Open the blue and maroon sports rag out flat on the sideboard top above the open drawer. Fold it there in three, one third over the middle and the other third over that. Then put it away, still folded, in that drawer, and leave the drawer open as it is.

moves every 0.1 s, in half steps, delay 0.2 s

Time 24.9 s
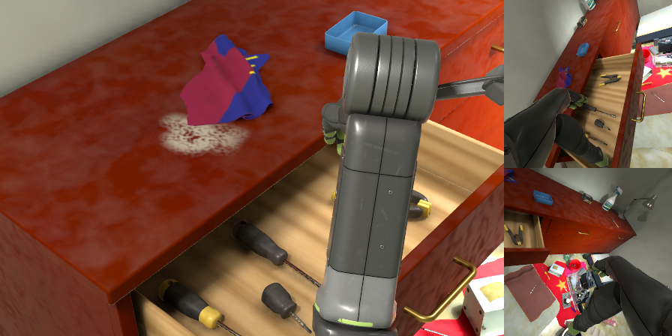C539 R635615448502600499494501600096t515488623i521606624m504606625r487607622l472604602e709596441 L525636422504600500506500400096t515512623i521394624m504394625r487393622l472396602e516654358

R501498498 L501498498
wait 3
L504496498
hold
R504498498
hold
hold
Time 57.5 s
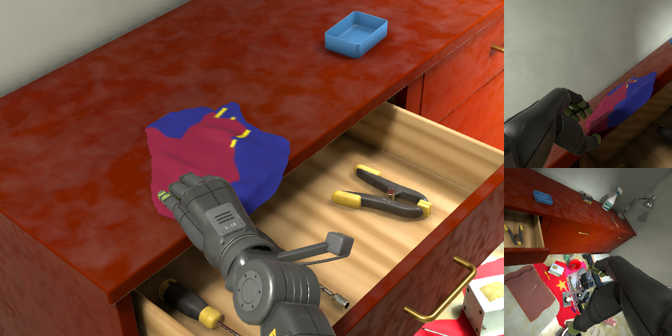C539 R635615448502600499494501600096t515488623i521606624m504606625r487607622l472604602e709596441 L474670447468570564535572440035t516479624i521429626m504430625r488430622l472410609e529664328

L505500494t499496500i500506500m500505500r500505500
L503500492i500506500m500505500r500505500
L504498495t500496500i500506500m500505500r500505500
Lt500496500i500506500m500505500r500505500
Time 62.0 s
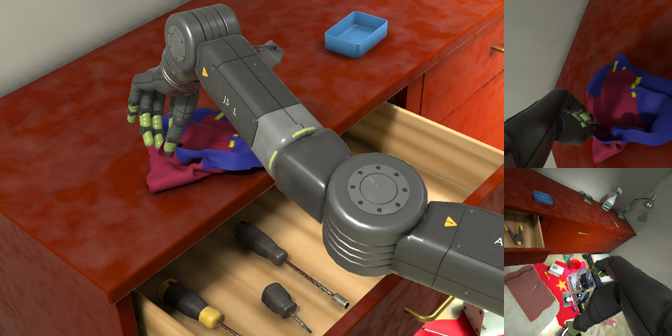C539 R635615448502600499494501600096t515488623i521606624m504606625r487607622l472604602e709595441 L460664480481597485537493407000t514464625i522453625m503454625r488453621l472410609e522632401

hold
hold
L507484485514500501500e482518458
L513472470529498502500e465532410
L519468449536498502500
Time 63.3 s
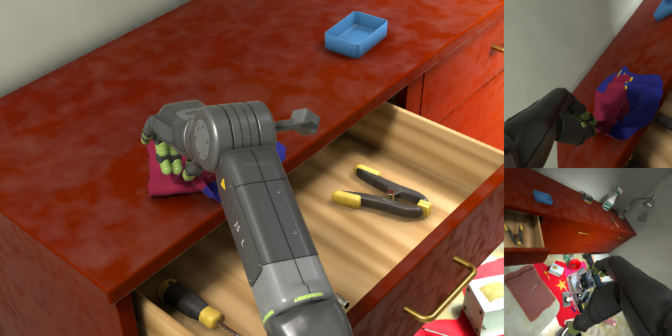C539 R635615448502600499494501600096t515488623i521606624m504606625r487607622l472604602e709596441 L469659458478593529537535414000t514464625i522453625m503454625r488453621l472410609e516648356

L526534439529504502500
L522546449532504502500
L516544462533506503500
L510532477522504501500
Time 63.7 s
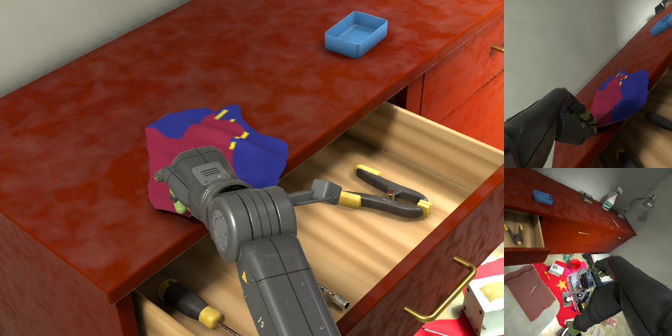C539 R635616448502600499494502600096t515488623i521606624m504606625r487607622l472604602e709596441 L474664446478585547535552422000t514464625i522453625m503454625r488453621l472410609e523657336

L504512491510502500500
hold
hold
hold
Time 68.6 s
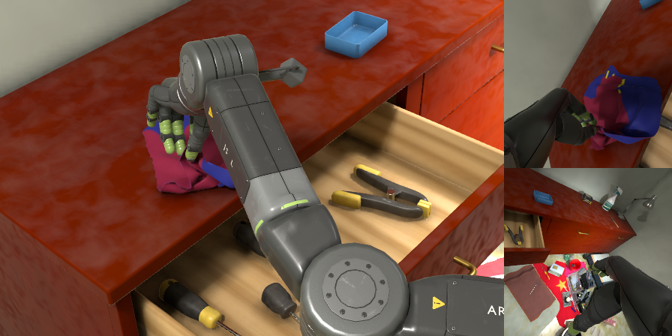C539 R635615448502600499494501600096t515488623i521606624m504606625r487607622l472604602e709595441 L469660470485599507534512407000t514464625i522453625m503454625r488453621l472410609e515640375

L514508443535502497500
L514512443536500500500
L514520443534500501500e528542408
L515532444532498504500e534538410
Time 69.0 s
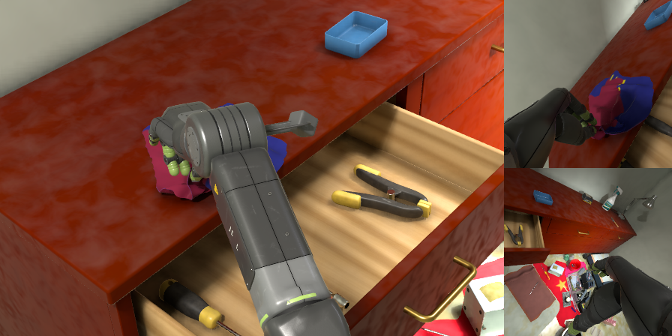C539 R635615448502600499494501600096t515488623i521606624m504606625r487607622l472604602e709595441 L471660458486593535534538414000t514464625i522453625m503454625r488453621l472410609e518652349

L515542444530496507500
L515544448526496509500
L510530467517498508500
hold
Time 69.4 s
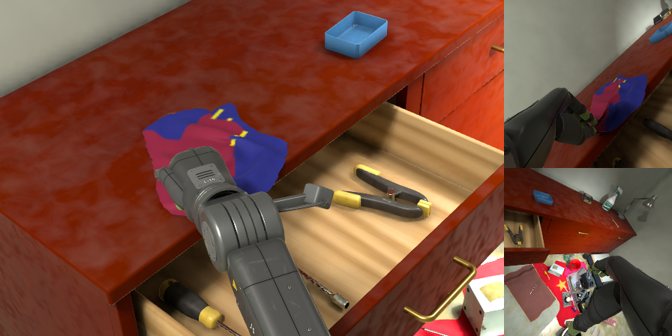C539 R635615448502600499494501600096t515488623i521606624m504606625r487607622l472604602e709596441 L474667447481582554533557425000t514464625i522453625m503454625r488453621l472410609e526660331

L503498500
hold
hold
hold
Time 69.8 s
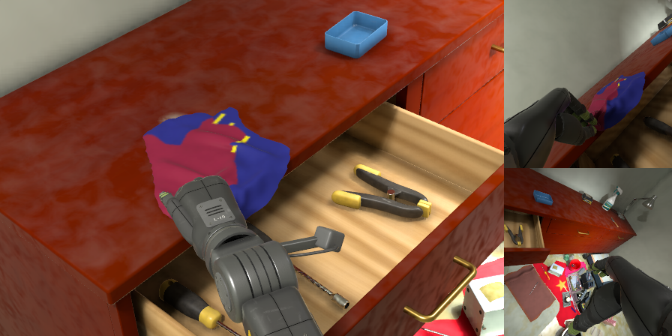C539 R635615448502600499494501600096t515488623i521606624m504606625r487607622l472604602e709596441 L474670445479579558532562428000t514464625i522453625m503454625r488453621l472410609e527662329

hold
L501468506490498497500
L496438515476498495500
L494420528471498495500
L492426540470500497500
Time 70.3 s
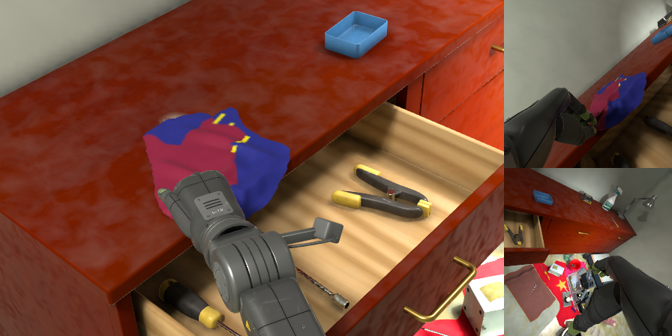C539 R635615448502600499494501600096t515488623i521606624m504606625r487607622l472604602e709596441 L474664446480583552534555424000t514464625i522453625m503454625r488453621l472410609e525658333

L490434553468500496500
L490446563468500496500
L489462570468500498500
L488474574468500498500
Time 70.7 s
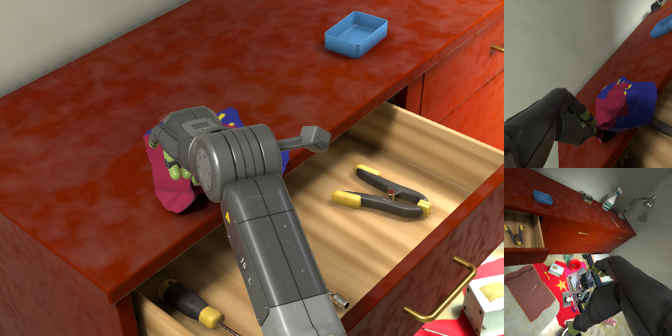C539 R635615448502600499494501600096t515488623i521606624m504606625r487607622l472604602e709596441 L472652456483593532535536414000t514464625i522453625m503454625r488453621l472410609e517649353

L487490576467500500500
L489506577467502500500
L488526571464504500500
L488542561464504500500e529470623
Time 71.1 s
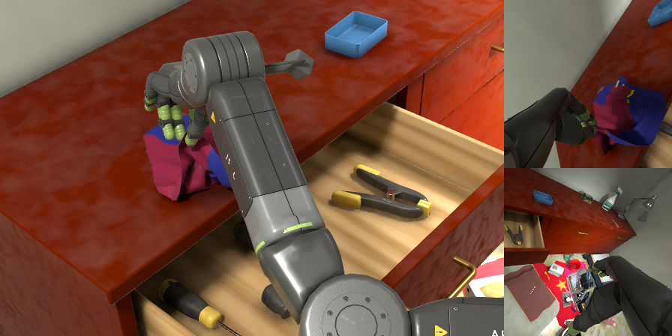C539 R635615448502600499494501600096t515488623i521606624m504606625r487607622l472604602e709595441 L469651471485598509535514407000t514464625i522453625m503454625r488453621l472410609e515639378

L491556548464504500500e534482617
L494562534464504500500
L496538515478502503500
L500512503
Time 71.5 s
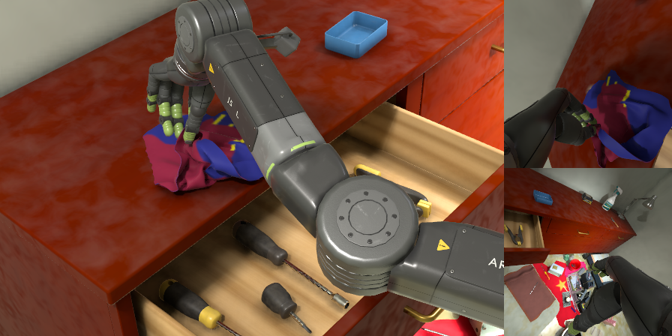C539 R635615448502600499494501600096t515488623i521606624m504606625r487607622l472604602e709595441 L467663481486598484532489406000t514464625i522453625m503454625r488453621l472410609e522634401

hold
L501496496500500500500
hold
hold
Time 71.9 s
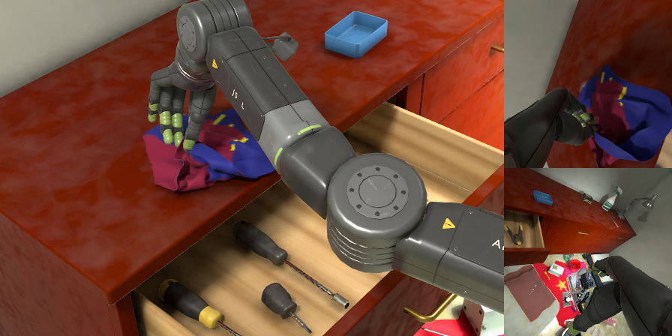C539 R635615448502600499494501600096t515488623i521606624m504606625r487607622l472604602e709595441 L467665481485597481532486406000t514464625i522453625m503454625r488453621l472410609e523633403

hold
hold
hold
hold
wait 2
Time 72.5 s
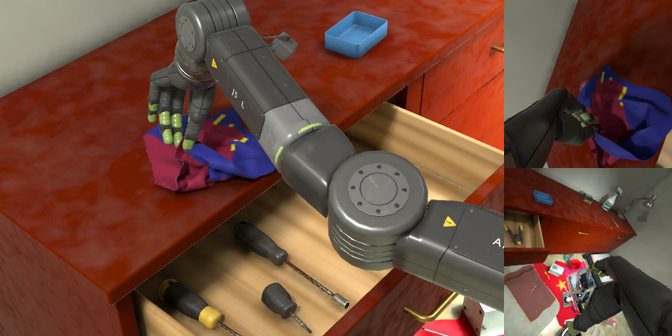C539 R635615448502600499494501600096t515488623i521606624m504606625r487607622l472604602e709595441 L467665481485597480531486406000t514464625i522453625m503454625r488453621l472410609e523633404

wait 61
L504482478514498501500
L507470458530498500500
L508464440540496500500
L511470440538496499500
L512482439537498498500
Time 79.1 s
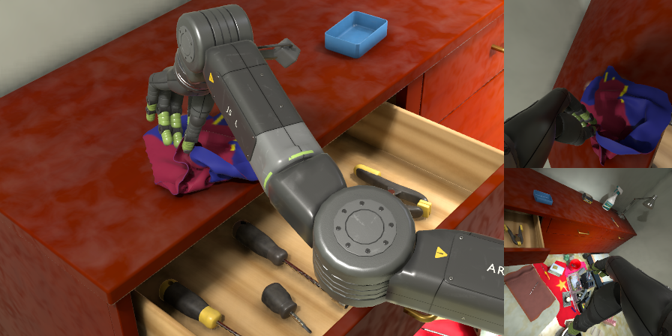C539 R635615448502600499494501600096t515488623i521606624m504606625r487607622l472604602e709595441 L467660475485599496533502406000t513464625i522453625m503454625r488453621l472410609e517637387

L514496435538498496500
L516504429540500498500
L517508425538500499500
L518512428536500500500
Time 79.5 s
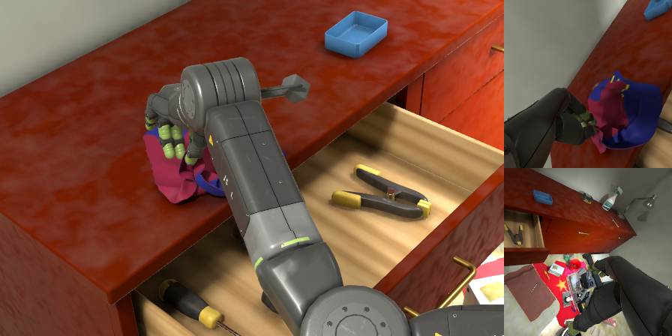C539 R635615448502600499494502600096t515488623i521606624m504606625r487607622l472604602e709596441 L470659464485596523534526410000t513464625i522453625m503454625r488453621l472410609e515645362

L519522429534498501500
L515530434534498506500
L513536434531498506500
L509540436527500508500
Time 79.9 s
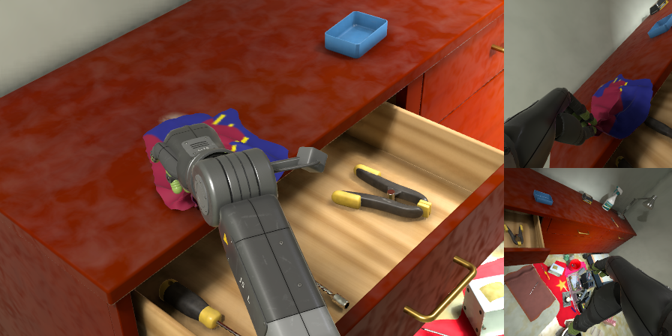C539 R635615448502600499494501600096t515488623i521606624m504606625r487607622l472604602e709596441 L473662450483587545534548420000t513464625i522453625m503454625r488453621l472410609e521653339

L507540445522500507500
L504526465514500505500
hold
hold
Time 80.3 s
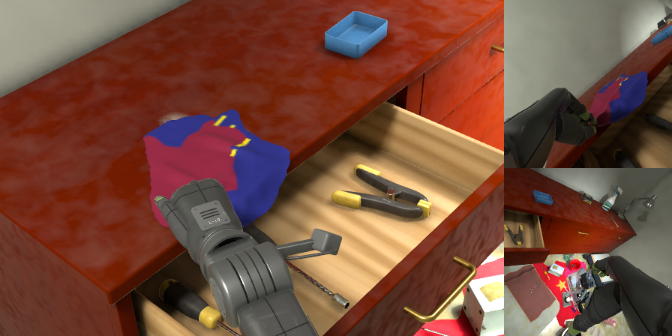C539 R635615448502600499494501600096t515488623i521606624m504606625r487607622l472604602e709596441 L474669440478578558532562429000t513464625i522453625m503454625r488453621l472410609e529662326

L503496500498500499500
hold
hold
hold
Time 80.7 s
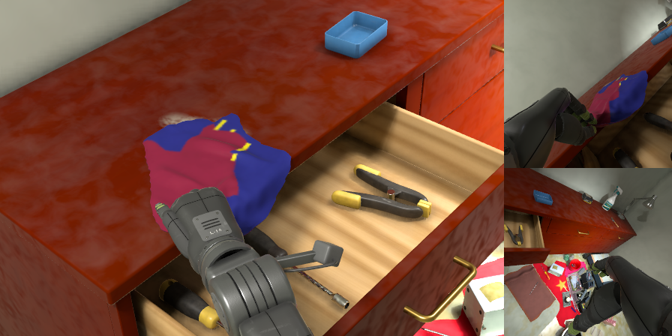C539 R635615448502600499494501600096t515488623i521606624m504606625r487607622l472604602e709596441 L474670440479578558532562428000t513464625i522453625m503454625r488453621l472410609e530662326

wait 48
L501498498
L501498496t503488495i499504498m501500499r499496501l500503501
L502498494t502500498i500491501m500490500r499486502l500509501
L504498491t502511500i500481502m500480501r499479501l502515500
L511498483t502514500i499479501m500477500r500483500l501511500
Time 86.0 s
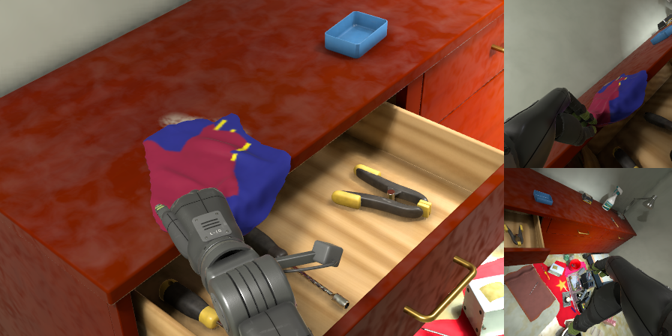C539 R635615448502600499494501600096t515488623i521606624m504606625r487607622l472604602e709596441 L474670439479579558532562428000t513464624i522451625m504451625r487449622l472413610e530662326

L513496473t500513501i499485500m501485500r500488499l499504500
L514484468497498498500i499491499m501492500r501493499l499502500
L512470474491496496500l500502499
L509452502482492491500m500499500
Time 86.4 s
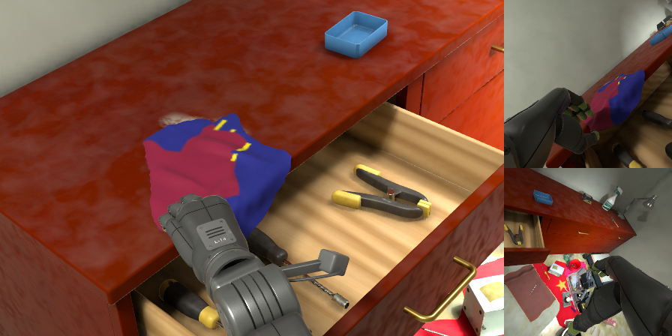C539 R635615448502600499494501600096t515488623i521606624m504606625r487607622l472604602e709596441 L476669435479579558533561428033t515477625i521431626m504430625r487430622l472424610e532663322

L503446532476490489500e456466554
L499456567475488486500e442462586
L498474589477486487500
L500486606477486487500
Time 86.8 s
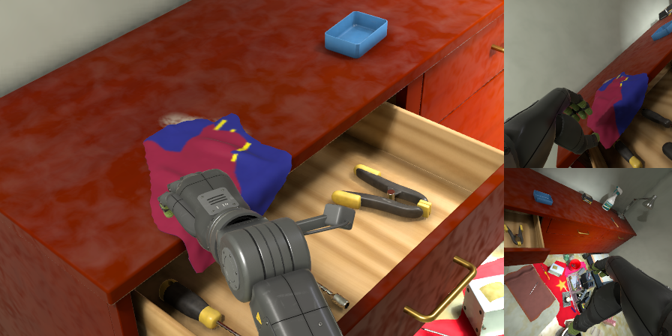C539 R635615448502600499494501600096t515488623i521606624m504606625r487607622l472604602e709595441 L476661440482588544542547423035t515478625i521428625m504429625r488428621l472426609e525656331

L501486611477484487500
L505490609478484486500
L508496604478484486500
L511504601477484485500
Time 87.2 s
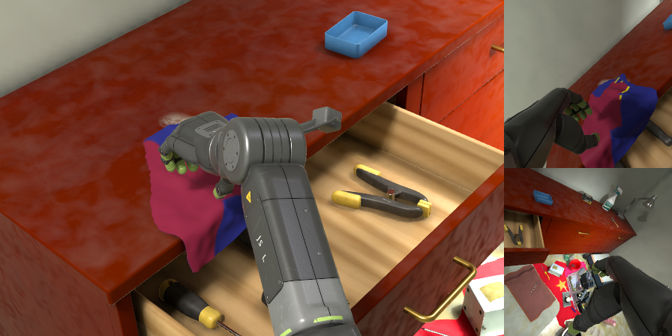C539 R635615448502600499494501600096t515488623i521606624m504606625r487607622l472604602e709596441 L476660461488596527554529421035t515478625i521428625m504429625r488428621l472426609e516647356

L513510598475484483500
L513516598476482482500
L511516591478484483500
L509510557486490489500
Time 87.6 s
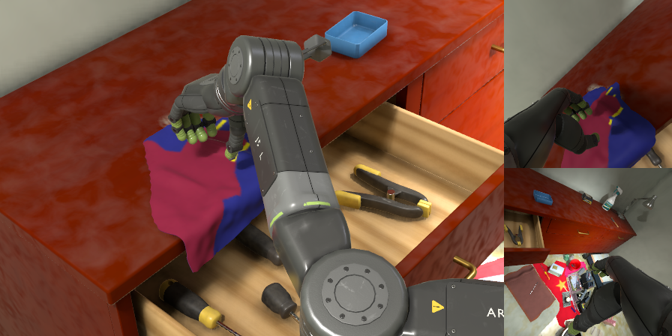C539 R635615448502600499494501600096t515488623i521606624m504606625r487607622l472604602e709595441 L478663481499600509566507425035t515478625i521428625m504429625r488428621l472426609e516638385

L504500521
hold
hold
hold
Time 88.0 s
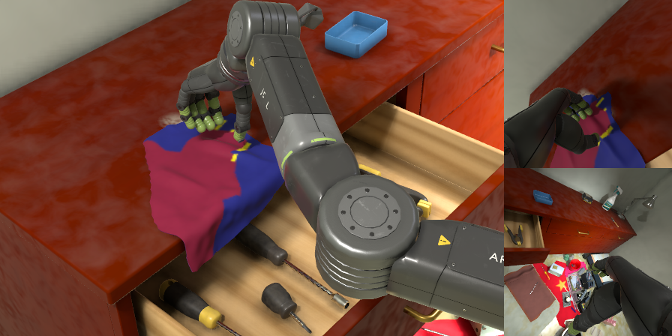C539 R635615448502600499494501600096t515488623i521606624m504606625r487607622l472604602e709595441 L479665489504600502569499428035t515478625i521428625m504429625r488428621l472426609e520635396

hold
hold
hold
hold
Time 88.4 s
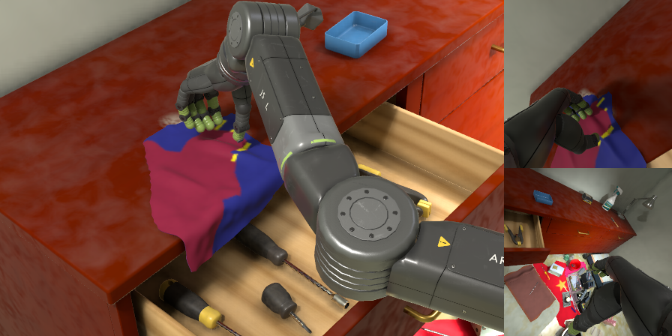C539 R635615448502600499494501600096t515488623i521606624m504606625r487607622l472604602e709595441 L479665489504600503569499428035t515478625i521428625m504429625r488428621l472426609e520635396

hold
L504508498
L505520496502498501500
L504530495
L504528495
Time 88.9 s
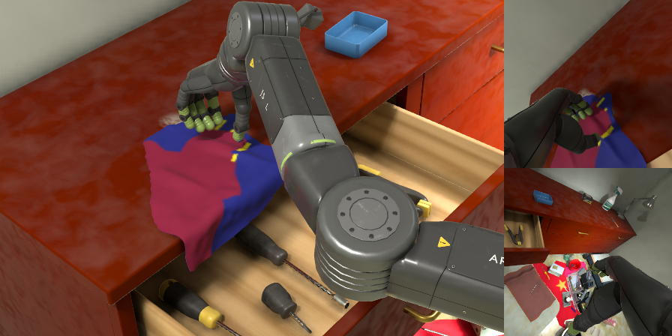C539 R635615448502600499494501600096t515488623i521606624m504606625r487607622l472604602e709595441 L479666489503600503569500428035t515478625i521428625m504429625r488428621l472426609e519636395

L502516497
hold
hold
hold
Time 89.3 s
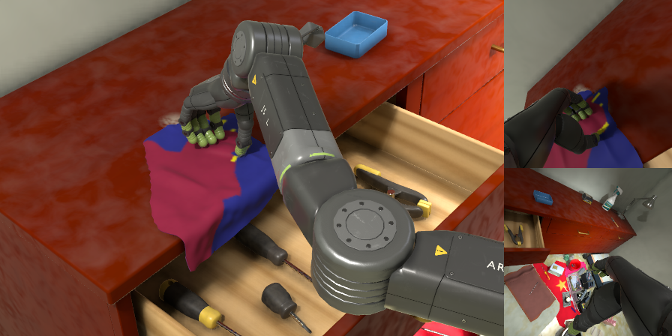C539 R635615448502600499494501600096t515488623i521606624m504606625r487607622l472604602e709595441 L479671488503600503570500428035t515478625i521428625m504429625r488428621l472426609e519637394

L502498497
L501500498
L501502498
L501502498
L495502504499498502500
L484502511499494502500
L474502521499486502500t501499499
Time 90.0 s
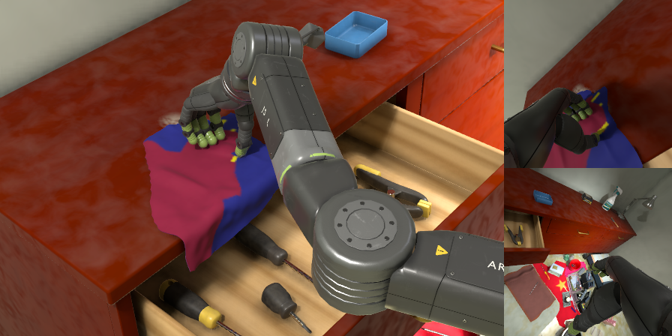C539 R635615448502600499494501600096t515488623i521606624m504606625r487607622l472604602e709595441 L479671488503600504570500429035t515478625i521428625m504429625r488428621l472426609e519637394

L469502524500482500500t501498499
L468502528502480501500
L468500526502480501500t500498500
L474500521499484502500
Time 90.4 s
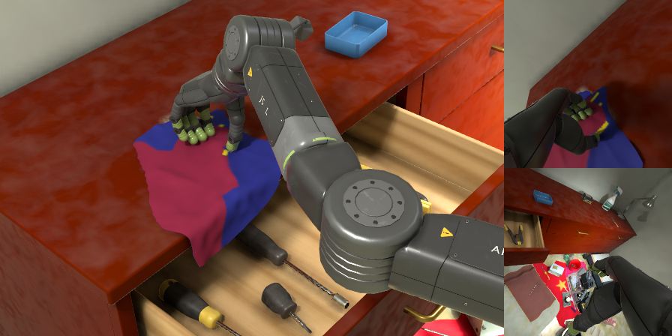C539 R635615448502600499494501600096t515488623i521606624m504606625r487607622l472604602e709595441 L475671492503600503575500434034t515478624i521430625m504429625r488428621l472426609e522636401

L482500514499488502500m500498501
L491500508
Li501498501
Lt500500501i501498501
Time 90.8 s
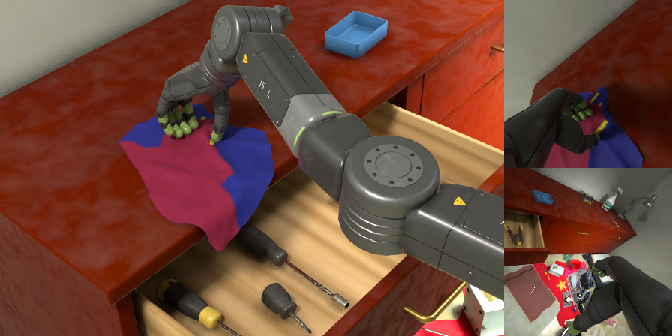C539 R635615448502600499494501600096t515488623i521606624m504606625r487607622l472604602e709595441 L469671497502600503583500444033t515477624i521430625m504429625r488428621l472426609e528634413

Lm499498501
Li500498501
Lt500501500
hold
Li500498500
